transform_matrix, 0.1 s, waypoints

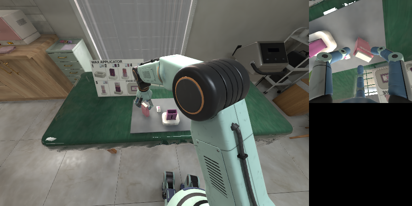R 447 332 912, 0 0 -100, 60 80 0, 58, tips 0 -37 147, 33 19 147, -32 19 147. Base. Camera 49 220 1464, 60 8 -79, 13 -99 0
matrix: -0.797 0.604 0.002 0.447 0.604 0.797 0.004 0.332 0.001 0.005 -1.000 0.912; gripper: 0.058; thumb: 0.000 -0.037 0.147; index: 0.033 0.019 0.147; middle: -0.032 0.019 0.147
base: 0.000 0.000 0.000

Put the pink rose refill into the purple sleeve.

matrix: -0.797 0.603 0.002 0.448 0.603 0.797 0.005 0.331 0.001 0.005 -1.000 0.893; gripper: 0.059; thumb: 0.000 -0.036 0.147; index: 0.033 0.018 0.147; middle: -0.033 0.019 0.147
base: 0.000 -0.001 0.000
